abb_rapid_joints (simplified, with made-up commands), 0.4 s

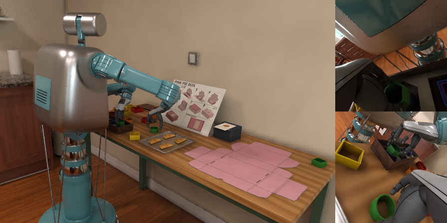R joints 66 57 -81 98 108 -64 -81, 398 -223 33, 0 0 -100, -34 94 0, 44, tips 15 6 124, 15 87 126, 7 43 74. L joints 53 4 -72 98 80 -91 -65, 261 -67 56, -1 1 -100, 87 50 0, 28, tips 15 -16 124, 15 -74 125, 6 -45 63. Torso joints 288. Base. Camera -640 -1313 562, 70 66 -28, 70 -72 4
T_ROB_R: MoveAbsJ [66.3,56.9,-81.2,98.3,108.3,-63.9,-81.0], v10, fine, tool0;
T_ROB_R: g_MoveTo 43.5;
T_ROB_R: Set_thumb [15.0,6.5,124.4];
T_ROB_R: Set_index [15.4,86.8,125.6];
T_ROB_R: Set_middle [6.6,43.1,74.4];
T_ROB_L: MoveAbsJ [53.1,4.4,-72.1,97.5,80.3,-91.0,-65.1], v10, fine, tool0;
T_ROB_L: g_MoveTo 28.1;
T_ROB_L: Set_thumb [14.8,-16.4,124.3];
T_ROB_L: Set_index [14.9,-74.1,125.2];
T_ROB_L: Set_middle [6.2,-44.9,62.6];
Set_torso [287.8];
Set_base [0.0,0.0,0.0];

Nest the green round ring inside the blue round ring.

T_ROB_R: MoveAbsJ [65.3,56.3,-81.4,97.1,107.9,-63.2,-82.0], v30, fine, tool0;
T_ROB_R: g_MoveTo 43.9;
T_ROB_R: Set_thumb [15.2,6.3,124.4];
T_ROB_R: Set_index [15.4,87.1,125.7];
T_ROB_R: Set_middle [6.6,43.1,73.6];
T_ROB_L: MoveAbsJ [52.4,4.3,-72.8,96.3,79.4,-90.1,-66.3], v30, fine, tool0;
T_ROB_L: g_MoveTo 12.7;
T_ROB_L: Set_thumb [15.3,-29.9,122.4];
T_ROB_L: Set_index [16.3,-61.1,123.0];
T_ROB_L: Set_middle [6.2,-44.9,62.5];
Set_base [0.0,-0.2,0.0];
